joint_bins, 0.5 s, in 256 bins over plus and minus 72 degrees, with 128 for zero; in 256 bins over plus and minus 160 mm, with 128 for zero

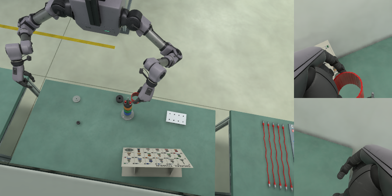R joints 1 55 130 51 -75 48, 466 -352 282, 0 33 -95, 99 -13 -4, 15, tips 15 26 125, 22 68 126, 5 43 74, -11 40 66, -27 37 59. L joints 17 58 130 69 -83 44, 472 324 372, -5 -37 -93, -100 5 3, 35, tips 15 -11 124, 23 -77 126, 5 -45 63, -12 -43 55, -28 -40 51. Torso joints 481. Base. Camera 955 352 1452, -42 3 -91, -15 98 10

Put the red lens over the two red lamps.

128 128 128 128 128 128 39 128 128 128 128 128 128 128 128 128 128 128 128 128 128 128 129 99 137 107 104 128 54 128 128 128 128 128 128 128 128 128 128 128 128 128 128 128 128 128 128 128
